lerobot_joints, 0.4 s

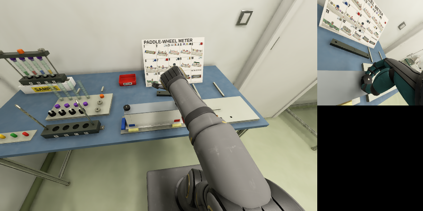R joints 18 -23 26 118 -21 61 60, 391 7 137, 0 1 -100, 71 -70 -1, 22, tips 11 22 104, 21 57 105, 6 57 105. Torso joints 407. Base. Head -7 47. Camera 18 150 529, 68 -8 -73, -12 -99 0
{"j1.pos": 18.4, "j2.pos": -22.5, "j3.pos": 26.3, "j4.pos": 117.8, "j5.pos": -21.2, "j6.pos": 60.8, "j7.pos": 59.5, "grip.pos": 27, "thumb_x.pos": 11.2, "thumb_y.pos": 22.1, "thumb_z.pos": 104.2, "index_x.pos": 20.7, "index_y.pos": 56.5, "index_z.pos": 105.1, "middle_x.pos": 5.5, "middle_y.pos": 57.2, "middle_z.pos": 105.2, "t1.pos": 407.5, "forward.pos": 0.0, "left.pos": 0.0, "turn_left.pos": 0.0, "pan.pos": -6.8, "tilt.pos": 47.1}

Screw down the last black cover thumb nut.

{"j1.pos": 27.8, "j2.pos": 1.4, "j3.pos": 47.4, "j4.pos": 97.8, "j5.pos": -34.2, "j6.pos": 98.4, "j7.pos": 116.7, "grip.pos": 9, "thumb_x.pos": 14.1, "thumb_y.pos": 39.7, "thumb_z.pos": 99.5, "index_x.pos": 19.0, "index_y.pos": 48.7, "index_z.pos": 103.1, "middle_x.pos": 5.1, "middle_y.pos": 47.1, "middle_z.pos": 101.3, "t1.pos": 407.5, "forward.pos": 0.0, "left.pos": -0.1, "turn_left.pos": 0.0, "pan.pos": -6.8, "tilt.pos": 47.1}
